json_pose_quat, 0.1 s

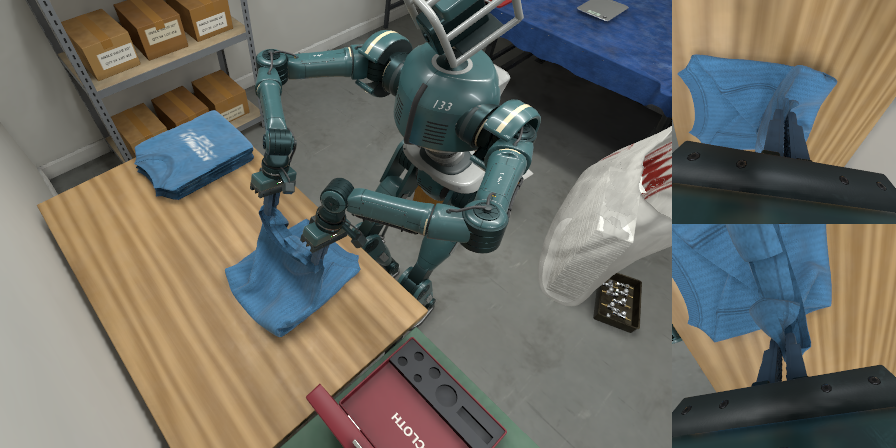R 542 -122 983, 28 4 -96, 96 -1 28, 7. L 545 82 983, 28 -4 -96, 96 0 28, 4. Base. Camera 880 540 1871, -40 -46 -80, -76 65 0
{"right": {"position": [0.542, -0.122, 0.983], "rotation": [0.088, 0.701, 0.698, 0.114], "gripper": 0.007}, "left": {"position": [0.545, 0.082, 0.983], "rotation": [0.114, 0.700, 0.699, 0.086], "gripper": 0.004}, "base": [0.000, 0.000, 0.000]}

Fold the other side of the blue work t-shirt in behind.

{"right": {"position": [0.527, -0.123, 0.957], "rotation": [0.083, 0.702, 0.698, 0.112], "gripper": 0.008}, "left": {"position": [0.529, 0.081, 0.958], "rotation": [0.110, 0.701, 0.700, 0.082], "gripper": 0.000}}
